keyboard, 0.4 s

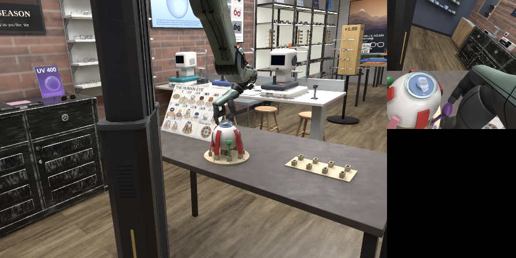R 129 372 1310, -1 99 -10, -100 -2 -5, 18, tips 19 29 148, 21 78 150, 8 54 76, -13 51 67. Base. Camera 1314, -1 29 96, 100 4 0

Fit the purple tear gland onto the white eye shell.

> a1 r9 w2 z10 thumb 0 -8 0 index -1 10 0 middle 0 0 3 ring 0 0 3
